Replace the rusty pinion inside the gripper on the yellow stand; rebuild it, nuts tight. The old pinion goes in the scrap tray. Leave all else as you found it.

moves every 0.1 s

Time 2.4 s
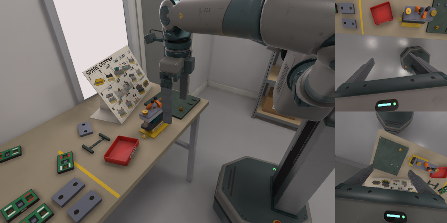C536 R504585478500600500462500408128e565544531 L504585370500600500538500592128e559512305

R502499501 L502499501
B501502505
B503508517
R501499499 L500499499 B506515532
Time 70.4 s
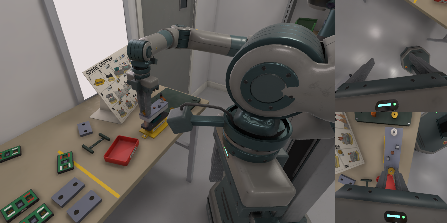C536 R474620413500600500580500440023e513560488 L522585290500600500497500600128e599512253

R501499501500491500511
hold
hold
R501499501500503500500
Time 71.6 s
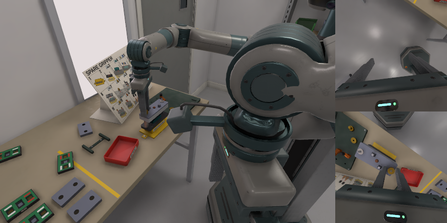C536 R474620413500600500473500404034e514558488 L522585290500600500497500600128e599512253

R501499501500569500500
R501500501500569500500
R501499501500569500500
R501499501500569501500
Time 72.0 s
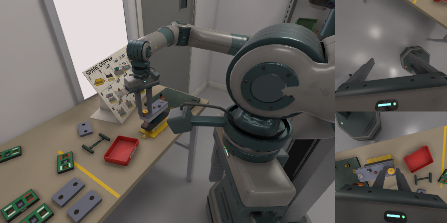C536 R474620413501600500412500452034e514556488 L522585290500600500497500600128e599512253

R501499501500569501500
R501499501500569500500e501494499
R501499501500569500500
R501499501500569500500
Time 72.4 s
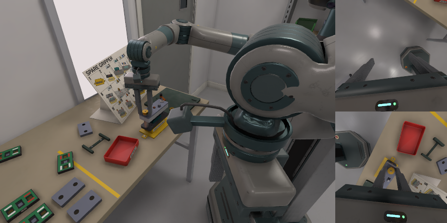C536 R474620413500600500404500528034e514554488 L522585290500600500497500600128e599512253

R501499500500569501500
R501499501500569501500e501491498
R501499501500569501500
R501499501499569500500
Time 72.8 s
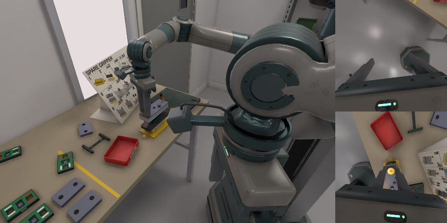C536 R474620413500600500453500588034e515551487 L522585290500600500497500600128e599512253

R501499501499569500500
R501499501500570500500
R501499501500570500500
R501499501500569500500e502488496
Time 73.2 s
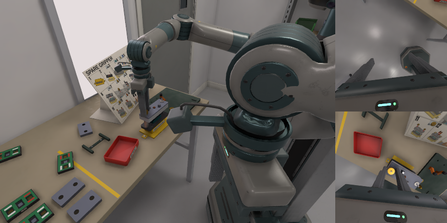C536 R474620413500600500520500598034e515549487 L522585290500600500497500600128e599512253

R501499501500569500500
R501498501500569500500
R501499501500569500500
R501498501500565500500
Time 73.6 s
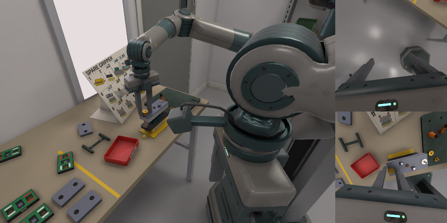C536 R474620413500600500589500546034e516544486 L522585290500600500497500600128e599512253

R501499501500547500500
R502499501500526500500
hold
hold
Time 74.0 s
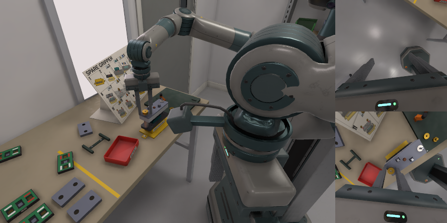C536 R474620413500600500599500516034e516543486 L522585290500600500497500600128e599512253

hold
hold
R501499501500500500466
hold
hold
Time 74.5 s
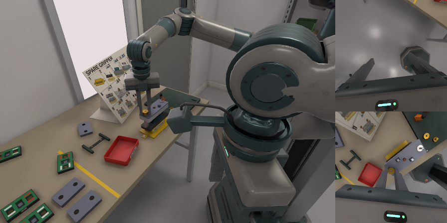C536 R474620413500600500599500516023e516543486 L522585290500600500497500600128e599512253

R501499501
R501499501500488500500
R501499501500466500500
R501499501500446500500
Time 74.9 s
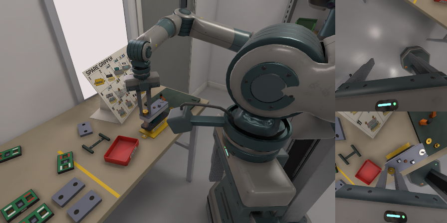C536 R474620413500600500593500536023e516543486 L522585290500600500497500600128e599512253

R501499501500434500500
R501499501500430500500
R501499501500429500500
R501499501500429500500
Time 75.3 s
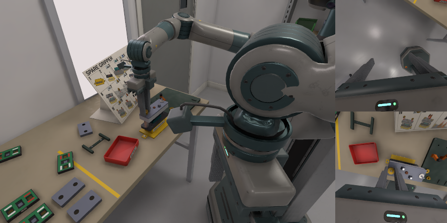C536 R474620413500600500540500592023e515547487 L522585290500600500497500600128e599512253

R501499501500429500500e498509500
R501499501500429500500
R501499501500429500500
R501499501500429500500
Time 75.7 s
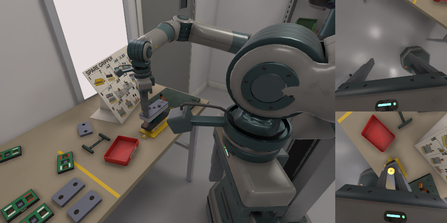C536 R474620413500600500461500592023e515550487 L522585290500600500497500600128e599512253

R501499501500429500500
R501499501500429500500
R501499501500429500500
R501499501500428500500
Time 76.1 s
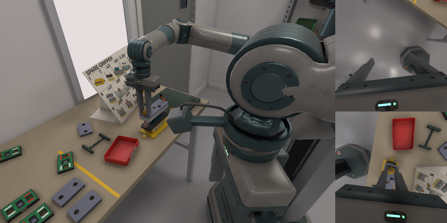C536 R474620413500600500406500535023e514553488 L522585290500600500497500600128e599512253

R501499501500428500500e498505497
R501499501500428500500
R501499501500429500500
R501499501500429500500
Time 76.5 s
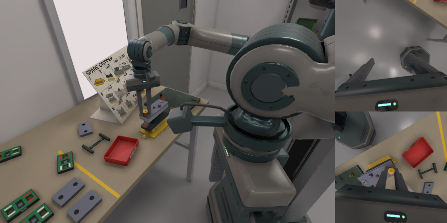C536 R474620413500600500410500456023e514555488 L522585290500600500497500600128e599512253

R501499501500429500500
R501499501500429500500
R501499501500429500500
R501499501501429500500
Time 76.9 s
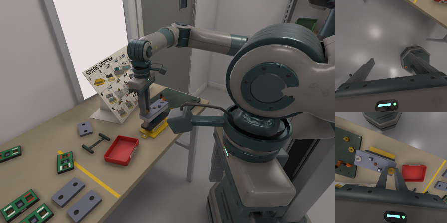C536 R474620413500600500470500404023e514558488 L522585290500600500497500600128e599512253

R501499501501428500500
R501499501500428500500
R501499501500429500500e499501497
R501499501500436500500
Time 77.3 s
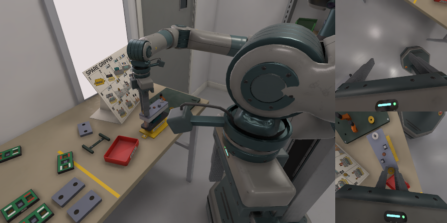C536 R474620413500600500549500413023e513560488 L522585290500600500497500600128e599512253

R501499501500448500500
R501499501500463500500
R501499501500476500500
R501499501500487500515
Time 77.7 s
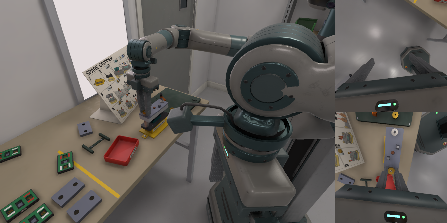C536 R474620413500600500581500441023e513560488 L522585290500600500497500600128e599512253

R501499501500494500511
hold
hold
R501499501500511500500
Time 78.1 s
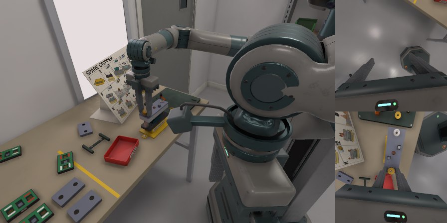C536 R474620413500600500582500443034e513560488 L522585290500600500497500600128e599512253

R501499501500532500500
R501499501500552501500
R501499501500564501500
R501499501500568500500
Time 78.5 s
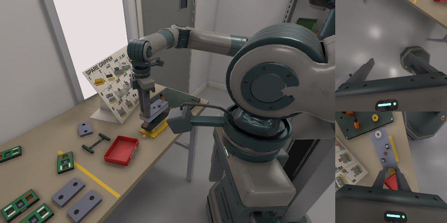C536 R474620413500600500539500408034e513559488 L522585290500600500497500600128e599512253

R501499501500569500500
R501499501500569500500
R501499501500569500500e500495498
R501499501500569500500
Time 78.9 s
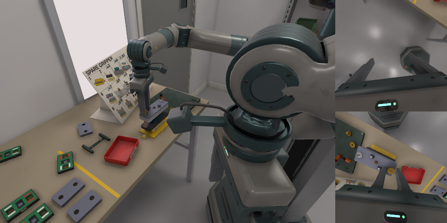C536 R474620413500600500462500407034e514558488 L522585290500600500497500600128e599512253

R501499501500569500500
R501499501500569500500
R501499501499569500500e500494498
R501499501499569501500
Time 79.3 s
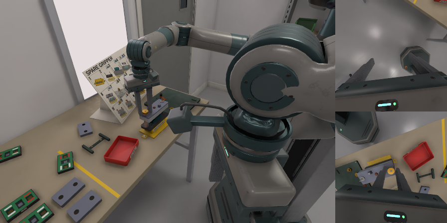C536 R474620413501600500408501462034e514556487 L522585290500600500497500600128e599512253

R501499501500569501500
R502500501500569500500
R501499501500569500500
R501499501500569500500
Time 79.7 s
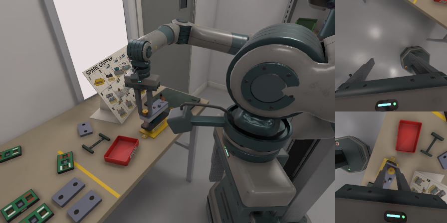C536 R474620413500600500404500529034e514554488 L522585290500600500497500600128e599512253

R501499501500569501500e501491498
R501499501500569501500
R501499501500569501500
R501499501499569500500
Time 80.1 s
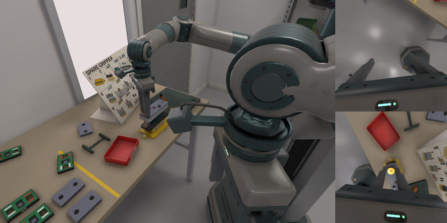C536 R474620413500600500462500593034e515551487 L522585290500600500497500600128e599512253

R501499501499569500500
R501499501500569500500
R501499501500569500500e501489495
R501499501500569500500
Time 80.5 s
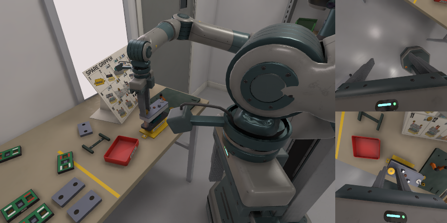C536 R474620413500600500539500592034e515548487 L522585290500600500497500600128e599512253

R501498501500570500500
R501499501500569500500
R501499501500569500500
R501499501500557500500
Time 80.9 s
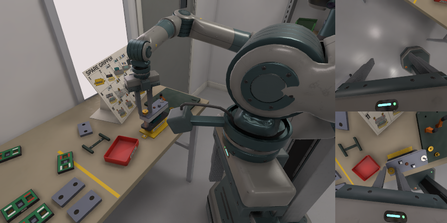C536 R474620413500600500593500537034e516544486 L522585290500600500497500600128e599512253

R501499501500537500500
hold
hold
hold
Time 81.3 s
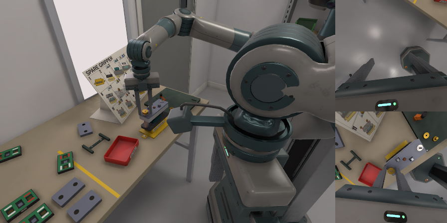C536 R474620413500600500599500515034e516543486 L522585290500600500497500600128e599512253

hold
R501499501500500500466
hold
hold
hold
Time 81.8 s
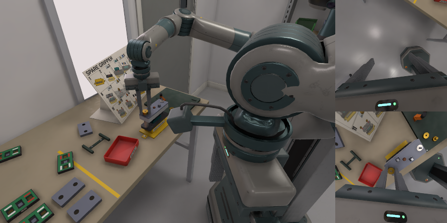C536 R474620413500600500599500515023e516543486 L522585290500600500497500600128e599512253

R501499501500496500500
R501499501500477500500
R501499501500455500500
R501499501500438500500
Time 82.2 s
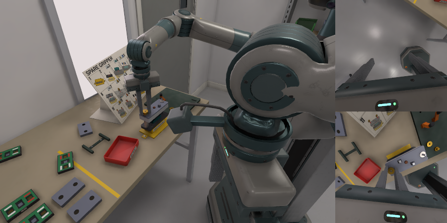C536 R474620413500600500590500543023e516544486 L522585290500600500497500600128e599512253

R501499501500431500500
R501499501500430500500e498509500
R501499501500429500500
R501499501500429500500
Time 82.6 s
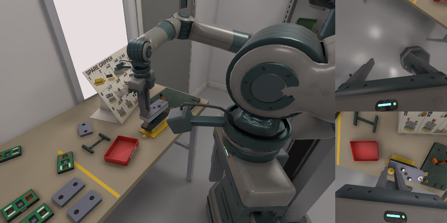C536 R474620413500600500541500591023e515547487 L522585290500600500497500600128e599512253

R501499501500428500500
R501499501500429500500
R501499501500429500500
R501499501500429500500
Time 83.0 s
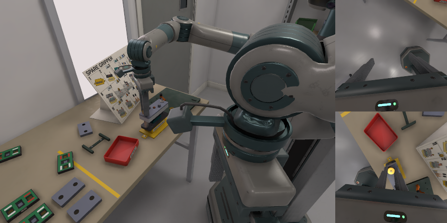C536 R474620413500600500453500588023e515551487 L522585290500600500497500600128e599512253

R501499501500428500500
R501499501500428500500e498507498
R501499501500428500500
R501499501500429500500
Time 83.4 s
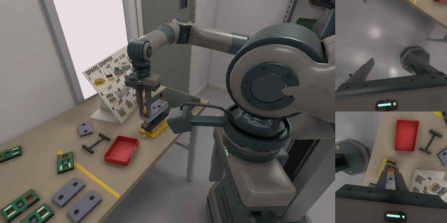C536 R474620413500600500403500525023e514553488 L522585290500600500497500600128e599512253

R501499501500429500500
R501499501500429500500
R501499501500428500500
R501499501500428500500
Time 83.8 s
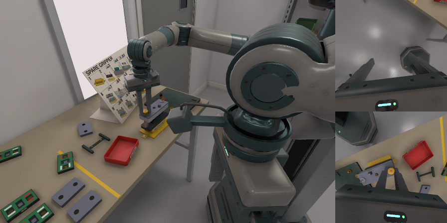C536 R474620413500600500415500447023e514556488 L522585290500600500497500600128e599512253

R501499501500428500500
R501499501500429500500e499503498
R501499501501429500500
R501499501501429500500
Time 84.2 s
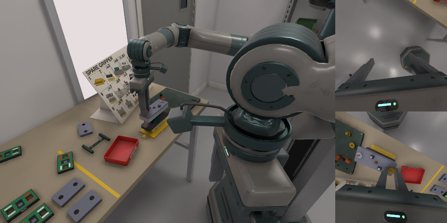C536 R474620413500600500480500402023e514557488 L522585290500600500497500600128e599512253

R501499501501428500500
R501499501500428500500
R501499501500430500500
R501499501500442500500
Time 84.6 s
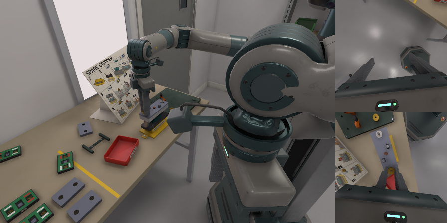C536 R474619413500600500557500418023e513559488 L522585290500600500497500600128e599512253

R501499501500455500500
R501499501500471500500
R501499501500482500515
R501499501500491500511
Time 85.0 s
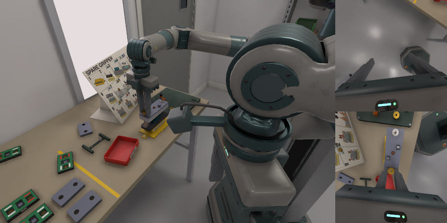C536 R474619413500600500581500442023e513560488 L522585290500600500497500600128e599512253

hold
hold
hold
hold
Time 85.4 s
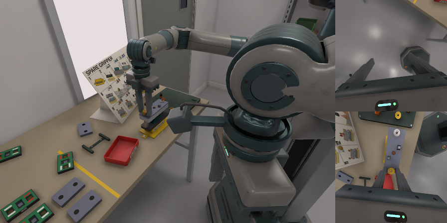C536 R474619413500600500583500444034e513561488 L522585290500600500497500600128e599512253

R501499501500503500500
R501499501500521500500
R501499501500543500500
R501499501500559500500e500494498
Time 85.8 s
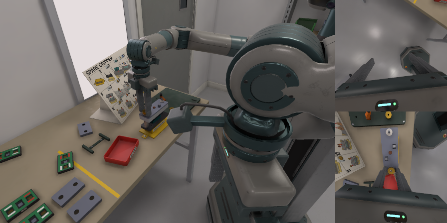C536 R474619413500600500564500423034e513560488 L522585290500600500497500600128e599512253

R501499501500566500500
R501499501500568500500
R501499501500569501500
R501499501500569500500
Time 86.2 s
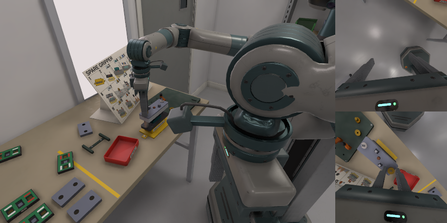C536 R474620413500600500492500400034e513558488 L522585290500600500497500600128e599512253

R501499501500569500500
R501499501500569500500
R501499501500569500500
R501499501500569500500e501493499
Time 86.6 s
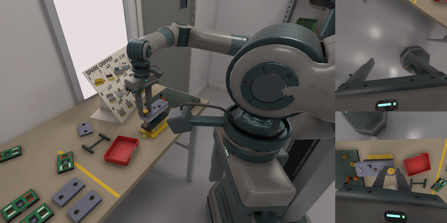C536 R474620413500600500423500436034e514557488 L522585290500600500497500600128e599512253

R501499501500569500500
R501499501500569501500
R501499501500570501500
R501499501500570500500
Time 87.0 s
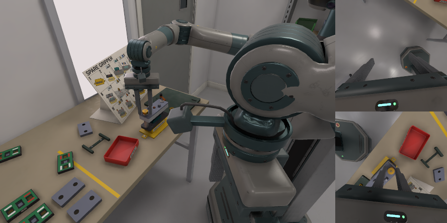C536 R474620413500600500400500510034e514554487 L522585290500600500497500600128e599512253

R501499501499569500500
R501499501499569500500e501492499
R501499501500569501500
R501499501500569501500
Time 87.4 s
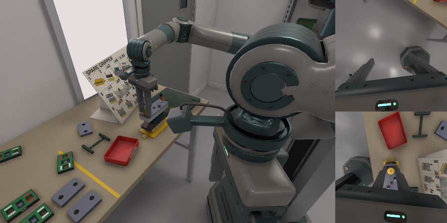C536 R474619413500600500437500578034e515552488 L522585290500600500497500600128e599512253

R502499500500569500500
R501499501500569500500
R501499501500569500500
R501499502500569500500
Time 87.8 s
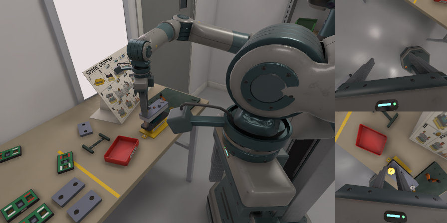C536 R474620413500600500511500599034e515549487 L522585290500600500497500600128e599512253

R501499501500569500500e502489497
R501498501500569500500
R501499501500569500500
R501499501500569500500
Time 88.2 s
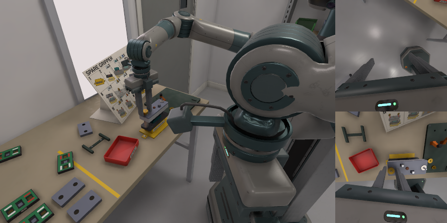C536 R474620413500600500578500562034e516546487 L522585290500600500497500600128e599512253

R501499501500566500500
R501499501500547500500
R501499501500526500500
hold
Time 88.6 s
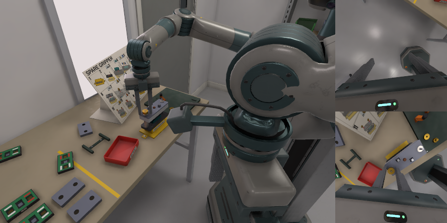C536 R474619413500600500599500516034e516543486 L522585290500600500497500600128e599512253

R501499501
hold
hold
R501499501500500500466
hold
